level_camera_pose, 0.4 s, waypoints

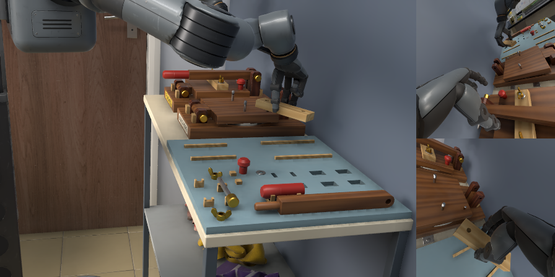R 211 325 1175, -3 100 -5, 63 6 77, 34, tips 16 12 124, 25 62 125, 6 62 125, -13 42 56. L 98 268 1583, 15 98 -14, -72 21 66, 56, tips 17 3 124, 28 -95 125, 6 -44 75, -13 -41 66. Base. Camera 1246, 2 34 94, 100 -6 0
R553581544497600495563506577034t500500500i500500500m500500500r500500500 L524567646515598486428521566056t500500500i500500500m500500500r500500500 B500500500

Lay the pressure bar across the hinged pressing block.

R533572579496600499593504538019t502533493i499483494m500483493 Lt501499500i500499500
